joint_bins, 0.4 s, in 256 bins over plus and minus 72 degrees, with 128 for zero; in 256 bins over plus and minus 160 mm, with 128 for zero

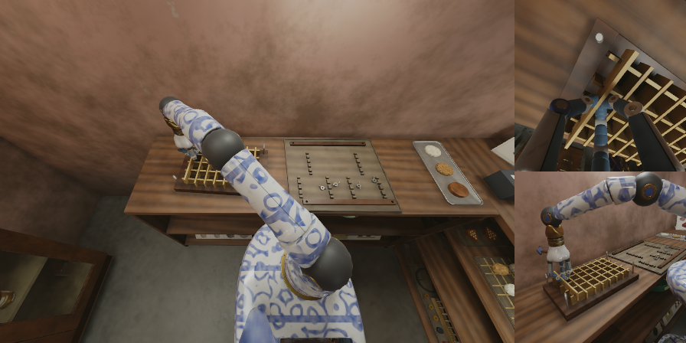R joints -48 62 -10 48 10 71 133, 511 440 83, -1 1 -100, -5 -100 -1, 0, tips 0 -11 146, 4 5 145, -5 5 145. Torso joints 497. Base. Head 0 57. Camera 10 152 728, 54 0 -84, 0 -100 0

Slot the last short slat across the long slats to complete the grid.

128 129 128 129 128 126 128 79 128 128 128 128 128 128 128 128 128 128 128 128 128 128 128
